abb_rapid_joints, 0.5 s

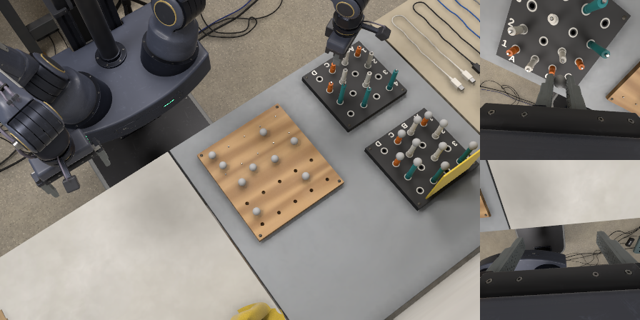R joints -11 4 4 94 -20 87 16, 385 -225 1060, 0 0 -100, 0 -100 0, 110. L joints 23 16 -8 90 -16 65 1, 404 464 916, 0 0 -100, 43 -90 0, 18. Torso joints 430. Base. Camera 939 -141 2063, -36 19 -92, 56 83 -5
T_ROB_R: MoveAbsJ [-10.6,4.2,3.8,94.1,-19.6,87.2,16.3], vmax, fine, tool0;
T_ROB_R: g_MoveTo 110.0;
T_ROB_L: MoveAbsJ [23.0,16.1,-8.0,89.7,-16.5,65.0,0.7], vmax, fine, tool0;
T_ROB_L: g_MoveTo 17.9;
Set_torso [429.6];
Set_base [0.0,0.0,0.0];

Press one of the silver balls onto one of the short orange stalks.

T_ROB_L: MoveAbsJ [34.1,21.8,-10.8,79.7,-11.6,65.4,-14.8], vmax, fine, tool0;
T_ROB_L: g_MoveTo 0.0;
